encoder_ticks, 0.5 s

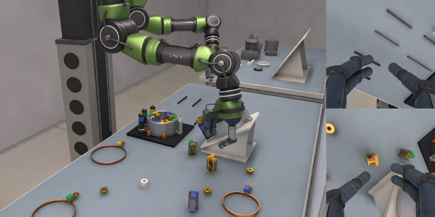R joints 11 -1 89 -11 -71 -145, 443 -285 921, -25 24 -94, -67 66 34, 34, tips 0 -26 145, 12 25 146, -12 25 147. L joints 22 -15 105 40 -96 83, 364 260 950, 0 -1 -100, 22 -98 0, 26, tips 0 22 146, 12 -21 147, -12 -21 147. Torso joints 841. Base. Camera 486 -1136 1365, -22 90 -38, 97 24 0
2176,2032,3066,1918,1239,401,34,0,-26,145,12,25,146,-12,25,147,2302,1879,3246,2502,950,2989,26,0,22,146,12,-21,147,-12,-21,147,841,0,0,2048

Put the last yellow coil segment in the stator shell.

2175,2039,3054,1917,1241,403,34,0,-25,145,12,24,146,-12,25,146,2298,1886,3238,2501,952,2992,26,0,22,146,12,-21,147,-12,-21,147,841,-2,0,2048
